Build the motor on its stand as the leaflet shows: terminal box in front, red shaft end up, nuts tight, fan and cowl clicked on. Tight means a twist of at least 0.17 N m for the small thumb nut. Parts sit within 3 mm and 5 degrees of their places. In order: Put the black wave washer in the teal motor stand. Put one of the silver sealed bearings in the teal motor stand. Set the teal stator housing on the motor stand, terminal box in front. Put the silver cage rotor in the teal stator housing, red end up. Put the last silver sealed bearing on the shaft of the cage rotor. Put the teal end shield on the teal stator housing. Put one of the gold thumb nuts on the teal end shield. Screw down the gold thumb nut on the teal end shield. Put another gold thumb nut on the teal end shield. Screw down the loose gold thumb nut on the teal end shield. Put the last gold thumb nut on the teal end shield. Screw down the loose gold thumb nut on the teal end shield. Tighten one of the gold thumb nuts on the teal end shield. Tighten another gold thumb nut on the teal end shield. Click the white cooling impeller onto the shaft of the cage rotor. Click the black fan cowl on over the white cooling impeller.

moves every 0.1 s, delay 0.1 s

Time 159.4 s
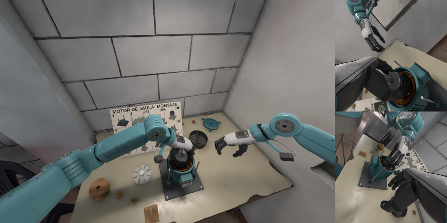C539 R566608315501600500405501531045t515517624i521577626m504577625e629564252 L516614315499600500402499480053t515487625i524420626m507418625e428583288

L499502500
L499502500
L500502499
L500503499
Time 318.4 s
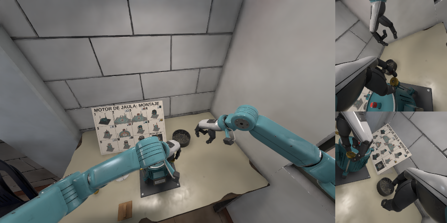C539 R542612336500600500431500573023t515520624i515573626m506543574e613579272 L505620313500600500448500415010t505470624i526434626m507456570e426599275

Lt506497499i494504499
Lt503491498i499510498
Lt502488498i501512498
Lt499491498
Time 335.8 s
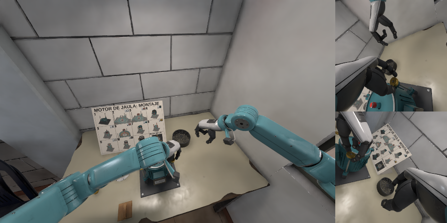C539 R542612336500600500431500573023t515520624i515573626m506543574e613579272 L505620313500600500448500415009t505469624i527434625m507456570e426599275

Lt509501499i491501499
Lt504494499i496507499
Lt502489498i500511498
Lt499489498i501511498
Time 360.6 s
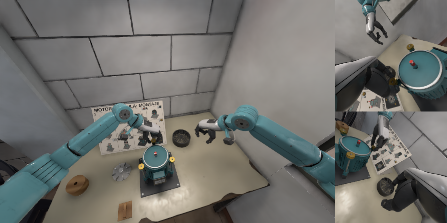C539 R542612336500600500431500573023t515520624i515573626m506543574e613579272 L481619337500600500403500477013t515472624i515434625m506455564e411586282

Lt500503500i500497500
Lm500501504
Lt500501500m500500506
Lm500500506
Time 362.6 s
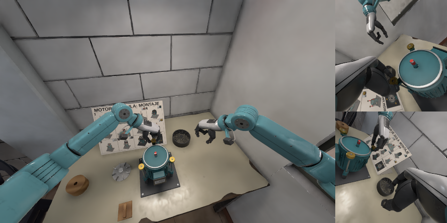C539 R542612336500600500431500573023t515520624i515573626m506543574e613579272 L481619337500600500403500477011t515470624i515432626m507456574e411585282

hold
Lt500493498i501509498m500500497
Li501508498m500500497
Lm500500497
Lm500500497
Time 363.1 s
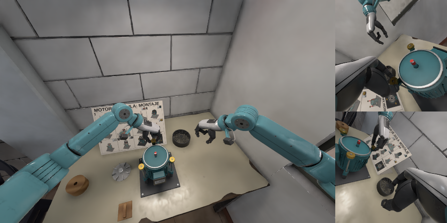C539 R542612336500600500431500573023t515520624i515573626m506543574e613579272 L481619337500600500403500477009t515470624i515434625m507456570e411585282

hold
Lm500500497
hold
Lm500500497
hold
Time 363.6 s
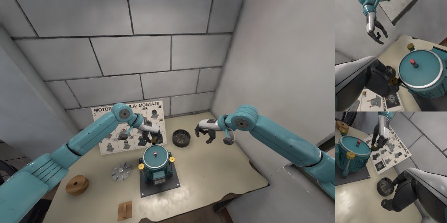C539 R542612336500600500431500573023t515520624i515573626m506543574e613579272 L481619337500600500403500476009t515469624i515434625m507456566e411585282

Lm500499498
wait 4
Li501507498m500500501
Lt500502500i500498500m500500502
Lt500505500i500495500m500500503
hold
Lm500500502
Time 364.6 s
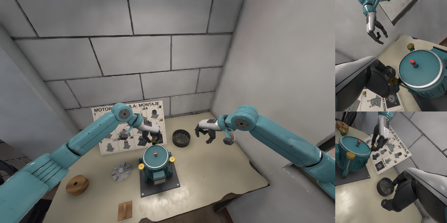C539 R542612336500600500431500573023t515520624i515573626m506543574e613579272 L481619337500600500403500476013t515471624i515432625m507455565e411585282

Lm500500502
hold
Lt500497500i500503500m500500502
Lt501492499i501508499
Lt501488498i501512498
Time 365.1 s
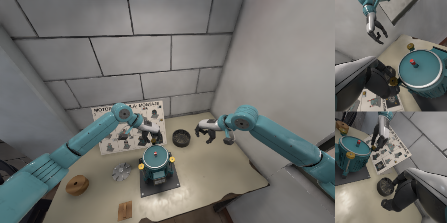C539 R542612336500600500431500573023t515520624i515573626m506543574e613579272 L481619337500600500403500477015t515473624i515430625m507455568e411585282

Lt498489498i501512498
Li502510498m500500501
Lt497491498i503510498
Lt497490498i505511498
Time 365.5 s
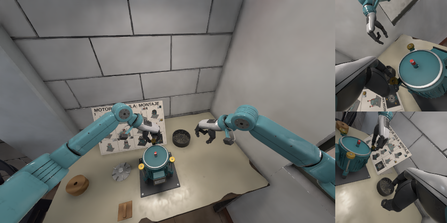C539 R542612336500600500431500573023t515520624i515573626m506543574e613579272 L481619337500600500403500477009t514469624i515434625m507455569e411585282

Lt496489498
Lt496489498i504512497
Lt497488498i504512497
Lt498487498i503512497
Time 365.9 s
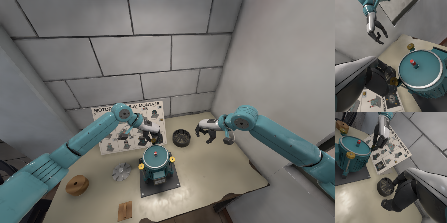C539 R542612336500600500431500573023t515520624i515573626m506543574e613579272 L481619337500600500403500477007t507467624i522436626m507455570e411585282

Li502512497
Lt497498500i503503500
Lt496501500i504500500
Lt495503500i504498500
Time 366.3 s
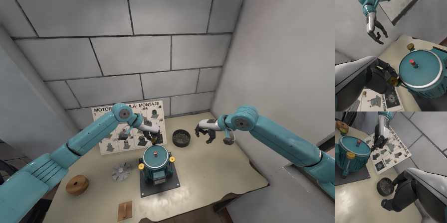C539 R542612336500600500431500573023t515520624i515573626m506543574e613579272 L481619337500600500403500476002t502464624i529439626m507455570e411585282

Lt498504500i501496500
Lt504506500i495493500
Lt512507500i489492500
Lt515506500i486494500
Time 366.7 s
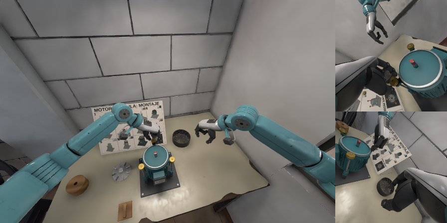C539 R542612336500600500431500573023t515520624i515573626m506543574e613579272 L481619337500600500403500477009t502469624i528434626m507455570e411585282

Lt511503499i489499499
Lt506496499i495505499
Lt502490498i499510498
Lt501488498i501512498m500500501
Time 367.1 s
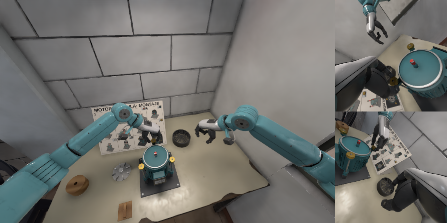C539 R542612336500600500431500573023t515520624i515573626m506543574e613579272 L481619337500600500403500477012t515471623i515432625m507455570e411585282

Lt499491498
Lt498491498i503510498
Lt497491498i504510498
Lt496490498i504511498
Lt496489498i505511497
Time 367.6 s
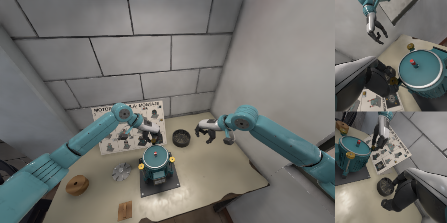C539 R542612336500600500431500573023t515520624i515573626m506543574e613579272 L481619337500600500403500477009t513469624i517434625m507455570e411585282

Lt496488498i504512497
Lt497487498i503513497
Lt499487498i502512497
hold
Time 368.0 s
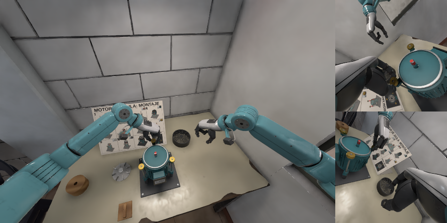C539 R542612336500600500431500573023t515520624i515573626m506543574e613579272 L481619337500600500403500477005t505466624i524437625m507455570e411585282

L500501501t496499500i503501500
Lt495503500i504498500
Lt496504500i503497500
Lt502506500i499495500
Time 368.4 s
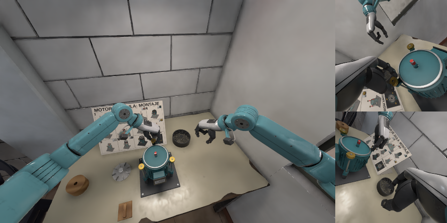C539 R542612336500600500431500573023t515520624i515573626m506543574e613579272 L481619337500600500403500477002t500464624i529439625m507455570e411585282

Lt509508500i491493500
Lt514507500i486493500
Lt513504500i487497500
Lt508499499i493502499
